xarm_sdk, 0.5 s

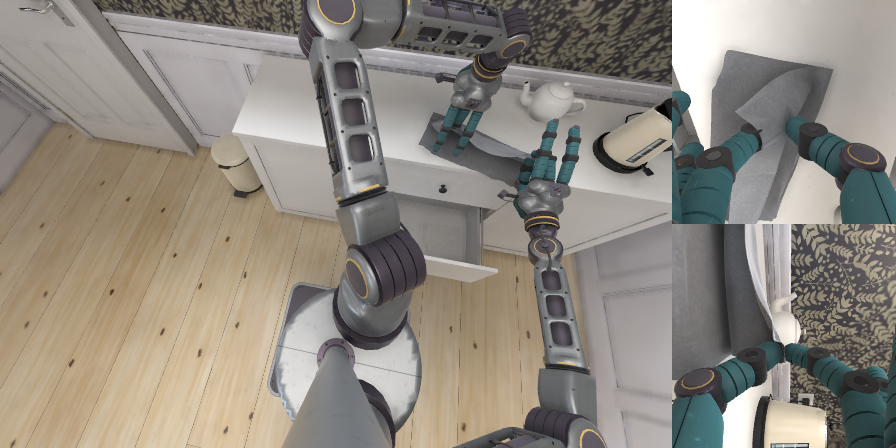R 513 729 961, 3 100 -8, 1 8 100, 0, tips 0 -17 230, 37 142 224, 0 10 231, -37 124 232. L 241 855 965, 1 21 -98, 7 98 21, 0, tips 0 16 233, 37 -125 232, 0 -10 236, -37 -124 232. Camera -37 63 1734, -7 36 -93, 98 19 0
right.set_servo_cartesian([513.0, 729.2, 961.2, 94.4, -0.3, 178.4])
right.set_gripper_position(0)
right.move_thumb(0.0, -17.0, 229.6)
right.move_index(36.8, 142.0, 224.3)
right.move_middle(0.0, 10.4, 230.6)
right.move_ring(-36.8, 124.5, 232.4)
left.set_servo_cartesian([241.0, 854.6, 964.8, 168.1, -0.3, 175.8])
left.set_gripper_position(0)
left.move_thumb(0.0, 16.0, 233.5)
left.move_index(36.8, -124.7, 231.9)
left.move_middle(0.0, -10.3, 236.2)
left.move_ring(-36.8, -124.2, 232.0)

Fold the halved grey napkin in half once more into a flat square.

right.set_servo_cartesian([525.4, 769.9, 1001.3, 93.4, 0.0, 175.5])
right.move_thumb(0.0, -10.1, 226.7)
right.move_index(36.9, 142.3, 223.9)
right.move_middle(0.0, 1.2, 226.9)
right.move_ring(-36.9, 124.7, 232.0)
left.set_servo_cartesian([252.1, 890.6, 996.1, 169.5, -0.5, 175.6])
left.move_thumb(0.0, -0.7, 226.7)
left.move_index(36.9, -124.4, 232.0)
left.move_middle(0.0, 13.4, 225.4)
left.move_ring(-36.9, -124.2, 231.9)
